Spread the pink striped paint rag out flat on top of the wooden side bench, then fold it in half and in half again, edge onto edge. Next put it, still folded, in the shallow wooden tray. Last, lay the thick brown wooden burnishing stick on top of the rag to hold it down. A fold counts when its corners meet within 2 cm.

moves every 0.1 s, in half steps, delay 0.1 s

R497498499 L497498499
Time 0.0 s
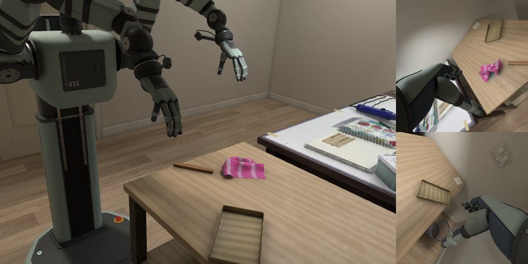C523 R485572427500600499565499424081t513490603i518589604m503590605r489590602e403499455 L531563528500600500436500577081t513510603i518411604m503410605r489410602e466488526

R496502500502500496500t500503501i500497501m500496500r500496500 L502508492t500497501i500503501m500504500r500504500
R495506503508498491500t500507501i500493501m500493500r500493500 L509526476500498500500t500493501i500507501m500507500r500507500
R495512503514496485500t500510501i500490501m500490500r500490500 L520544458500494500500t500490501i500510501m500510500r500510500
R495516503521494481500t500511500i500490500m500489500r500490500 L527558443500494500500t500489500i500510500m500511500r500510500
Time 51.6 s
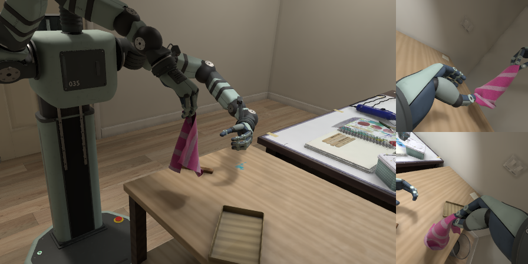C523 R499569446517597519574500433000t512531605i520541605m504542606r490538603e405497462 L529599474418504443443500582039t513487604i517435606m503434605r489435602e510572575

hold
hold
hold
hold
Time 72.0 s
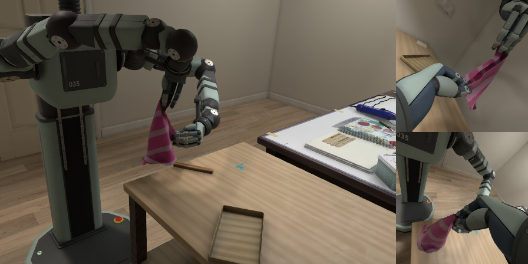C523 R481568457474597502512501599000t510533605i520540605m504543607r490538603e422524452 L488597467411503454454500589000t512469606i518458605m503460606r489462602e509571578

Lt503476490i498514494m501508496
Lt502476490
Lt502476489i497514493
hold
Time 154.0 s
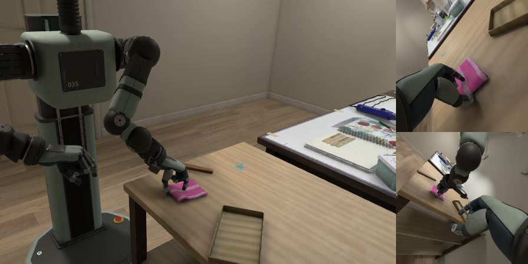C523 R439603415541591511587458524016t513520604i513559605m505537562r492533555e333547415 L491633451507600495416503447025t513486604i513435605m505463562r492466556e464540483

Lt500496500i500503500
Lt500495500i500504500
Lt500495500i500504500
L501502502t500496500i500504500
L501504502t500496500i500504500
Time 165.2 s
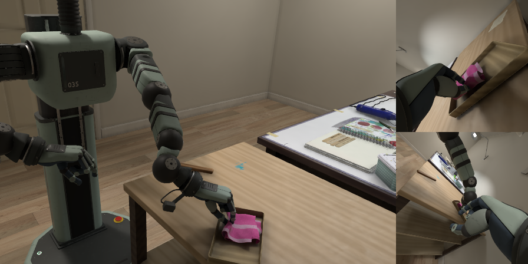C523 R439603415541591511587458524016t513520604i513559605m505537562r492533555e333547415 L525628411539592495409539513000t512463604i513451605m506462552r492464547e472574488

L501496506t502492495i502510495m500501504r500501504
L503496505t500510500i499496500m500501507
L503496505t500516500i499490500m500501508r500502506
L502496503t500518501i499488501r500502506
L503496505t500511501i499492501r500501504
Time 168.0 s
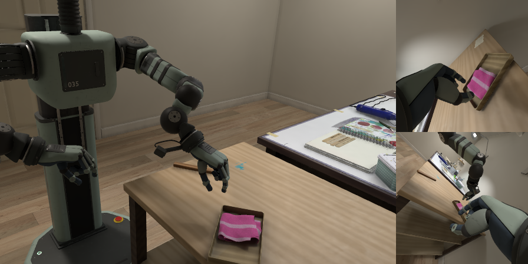C523 R439604415541591511587458524016t513520604i513559605m505537562r492533555e333547415 L517610420522597487416526548015t513480604i513441605m506464563r492466555e497573506

L510490485489494509500t500504500i500496500
L521480465481490518500t500507500i500493500
L526476453475490521500t500508500i500492500
L526476450474490522500t500506500
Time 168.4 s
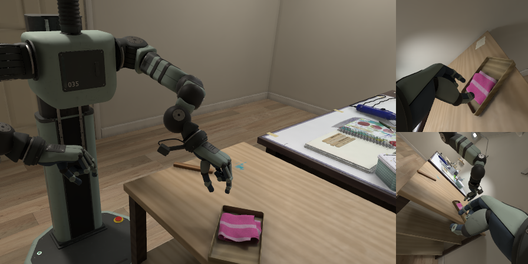C523 R439603415541591511587458524016t513520604i513559605m505537562r492533555e333547415 L519608416517597481413524543020t513483604i513438605m506464563r492466555e497571505

L525476451473488525500
L526474450471488526500
L525476451472488523500
L525478451474488522500
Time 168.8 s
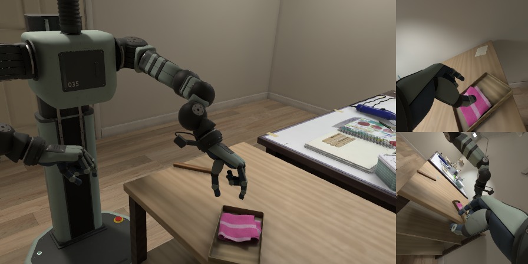C523 R439604415541591511587458524016t513520604i513559605m505537562r492533555e333547415 L524603404502593464406514532028t513489604i513433605m506464563r492466555e494566501

L523480456475490521500
L519482466478492518500
L509490483487494510500
hold
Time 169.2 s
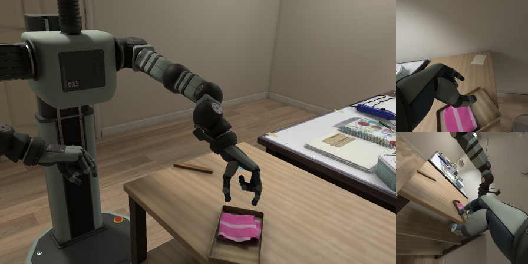C523 R439604415541591511587458524016t513520604i513559605m505537562r492533555e333547415 L529599393491585448403504524028t513489604i513433605m506464563r492466555e486559493

hold
L500498507
hold
hold
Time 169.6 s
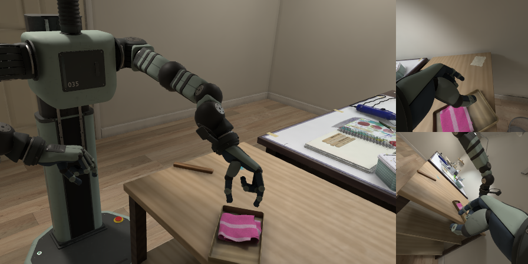C523 R439603415541591511587458524016t513520604i513559605m505537562r492533555e333547415 L529598392491584446403503522028t513489604i513433605m506464563r492466555e484558491

hold
hold
L498498508
L496498509
hold
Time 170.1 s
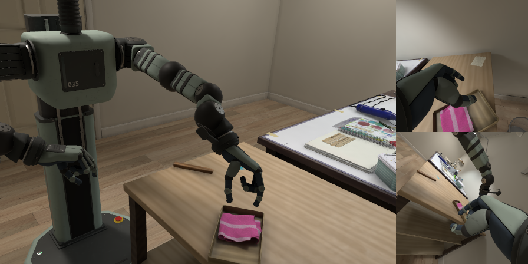C523 R439603415541591511587457524016t513520604i513559605m505537562r492533555e333547415 L529598392491584446403504522028t513489604i513433605m506464563r492466555e484558492

hold
hold
L499500505
R499506503e503510498 L499506505e499514498
R499522503e503526498 L499520505e499528498
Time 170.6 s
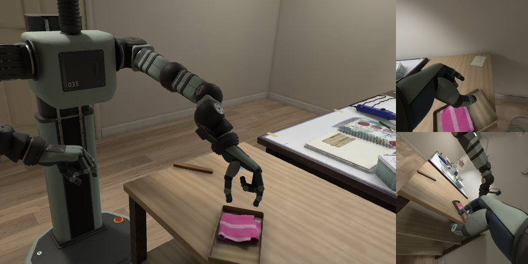C523 R439604415541591511587457524016t513520604i513559605m505537562r492533555e333547415 L529598392491584446403504522028t513489604i513433605m506464563r492466555e485559492

R501538502e503540498 L500538507e497538499
R501550502e507544496 L499550505e495542496
R499548503e505542497 L499548505e496544498
R499542503e503540498 L499542505e496540498
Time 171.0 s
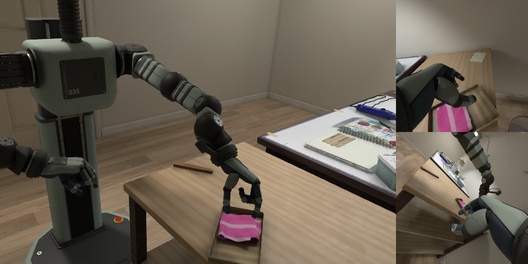C523 R439613415541591512587458524016t513520604i513559605m505537562r492533555e333554415 L529607393491584446403503522028t513489604i513433605m506464563r492466555e485567492

R501530502e503534498 L499528505e498532497
R499532503e503534498 L497530506e495532496
R499536503e503538498 L499536505e495536496
R499536503e503538498 L499538505e498538497
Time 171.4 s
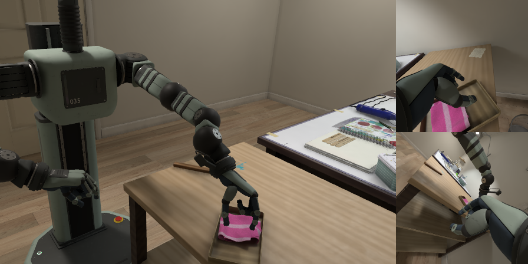C523 R439621415541591511587458524016t513520604i513559605m505537562r492533555e333562415 L529615393491584446403504522028t513489604i513433605m506464563r492466555e485575492

R501534502e503538498 L499536505e496536498
R502532503e503536498 L499530505e496532498
R501522502e502530499 L499522505e498526497
R499508503e500518500 Le498516497
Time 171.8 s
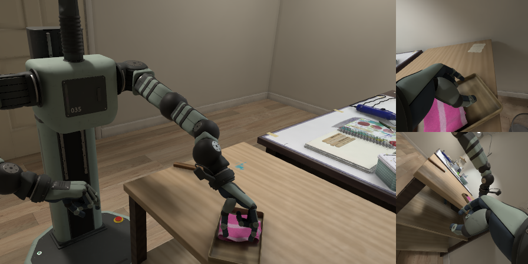C523 R439628415541591511587458524016t513520604i513559605m505537562r492533555e333570415 L529623392491584446403503522028t513489604i513433605m506464563r492466555e485583492

hold
hold
hold
hold
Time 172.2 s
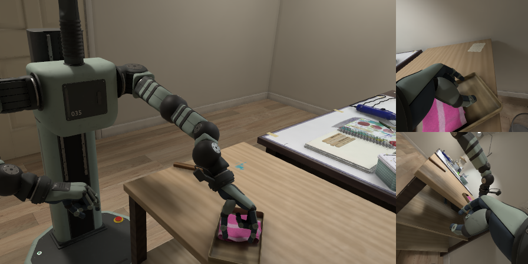C523 R439628415541590511587457524016t513520604i513559605m505537562r492533555e333572415 L529623392491584446403504522028t513489604i513433605m506464563r492466555e485585492

L499500526
L499500547500502500500
L503504561
L501504557
